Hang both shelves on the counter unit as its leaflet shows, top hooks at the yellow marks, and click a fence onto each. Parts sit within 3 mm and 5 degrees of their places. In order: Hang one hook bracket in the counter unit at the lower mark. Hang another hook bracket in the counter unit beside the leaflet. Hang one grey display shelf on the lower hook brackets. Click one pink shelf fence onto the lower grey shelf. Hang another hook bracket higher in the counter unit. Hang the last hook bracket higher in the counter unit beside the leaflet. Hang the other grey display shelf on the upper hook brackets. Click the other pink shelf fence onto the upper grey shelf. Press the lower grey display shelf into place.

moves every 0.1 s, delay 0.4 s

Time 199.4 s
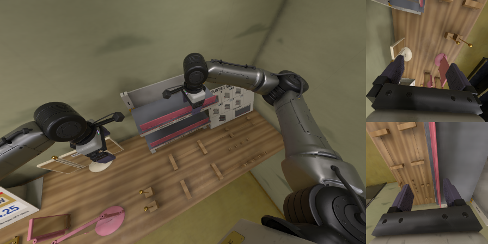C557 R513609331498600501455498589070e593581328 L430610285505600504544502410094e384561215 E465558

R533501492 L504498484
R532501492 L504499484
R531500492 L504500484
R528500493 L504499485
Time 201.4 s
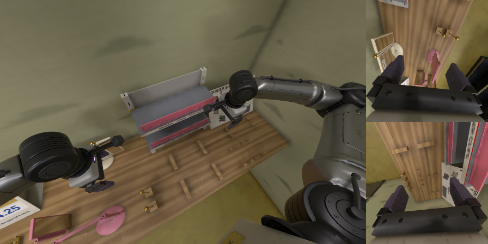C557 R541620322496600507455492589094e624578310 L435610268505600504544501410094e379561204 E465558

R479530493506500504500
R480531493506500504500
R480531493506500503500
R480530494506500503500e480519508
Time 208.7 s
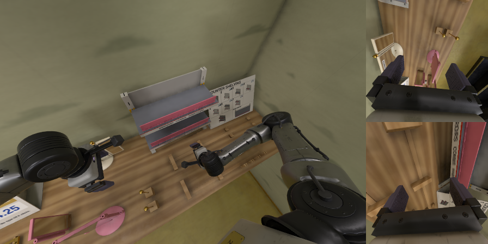C557 R518671300473582551463443573094e603616313 L435610268505600504544501410094e379561204 E465558

hold
hold
hold
hold
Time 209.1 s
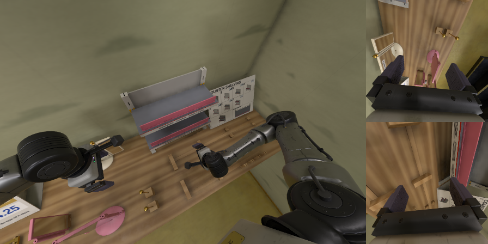C557 R520670299473582551463443573094e604615312 L435610268505600504544501410094e379561204 E465558

hold
hold
hold
hold
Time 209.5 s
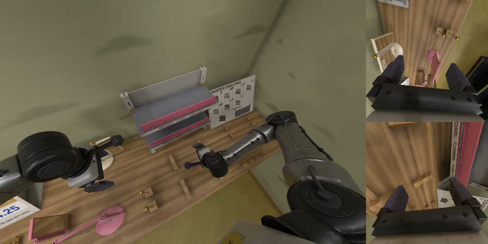C557 R520670299473582551463443573094e604616312 L435610268505600504544501410094e379561204 E465558

hold
hold
hold
hold
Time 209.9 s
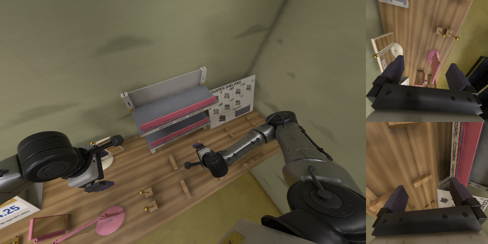C557 R520670299473582551463443573094e604616312 L435610268505600504544501410094e379561204 E465558

done
